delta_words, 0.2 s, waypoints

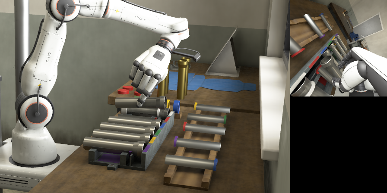R 8 394 1617, -38 92 6, -23 -4 -97, 16, tips 23 39 177, 22 90 178, 10 64 89, -14 61 80, -31 59 72. Camera 495, 1 23 97, 100 -5 0

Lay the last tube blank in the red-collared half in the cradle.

R left 1 down 24 near 1 tipaway 1 tipleft 5 close 16t502523494i503477492m500499501r500500500l501500500
